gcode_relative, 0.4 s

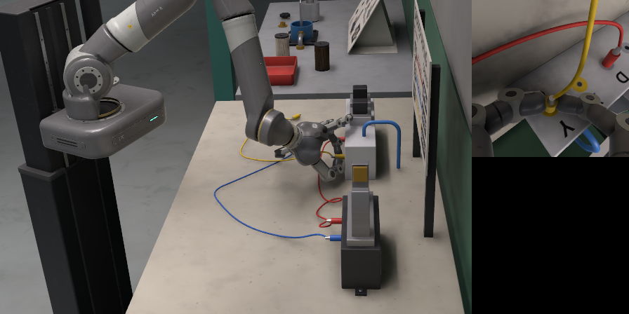R 567 354 49, 35 73 -58, -35 68 64, 7, tips 0 -16 155, 30 112 167, 0 14 158, -30 108 170. Base. Camera 1384 -1235 962, -53 72 -45, 83 55 -8

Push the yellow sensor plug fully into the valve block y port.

G91 G1 X2.3 Y2.5 Z1.1 A0.0 B0.0 C0.0 S0.0
M100 (index) 0.0 -9.8 5.6
M100 (ring) 0.0 -1.1 1.0
